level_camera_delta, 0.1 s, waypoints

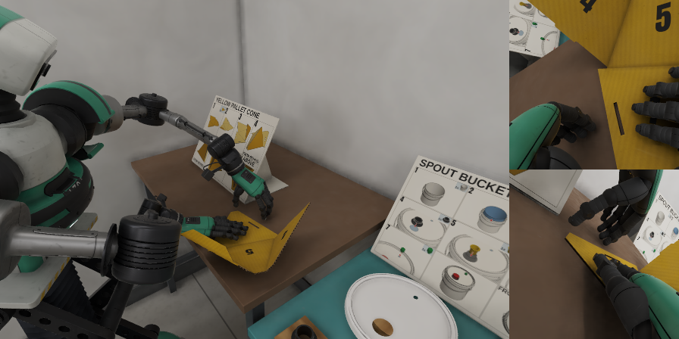R -144 612 693, 30 95 5, 93 -31 20, 29, tips 56 104 74, 27 143 98, 5 153 102, -18 145 98, -40 122 85. L -36 550 780, -6 98 19, -88 -14 45, 86, tips 15 4 124, 21 -97 125, 4 -97 125, -12 -98 122, -28 -98 105. Base. Camera 1392, -2 46 89, 100 4 0

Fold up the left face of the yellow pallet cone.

R501505499499501504497t500500500i501503494m498491508r500500500l500500500 L503490491500501500501t500500501i499501500m500500500r500500500l500500500 B500500500
